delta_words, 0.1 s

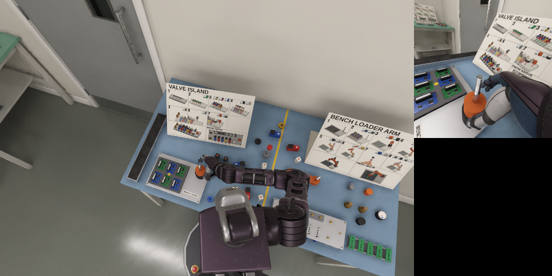R -60 1165 365, -49 87 -12, -23 0 97, 66, tips 12 0 105, 20 78 106, 5 78 105, -8 34 53, -19 33 48. Base. Camera 2076, -3 91 41, 100 3 0

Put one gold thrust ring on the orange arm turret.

R right 15 up 28 away 4 tipaway 0 open 1t500499500i500501500m500500500r500500502l501500501 B500500500
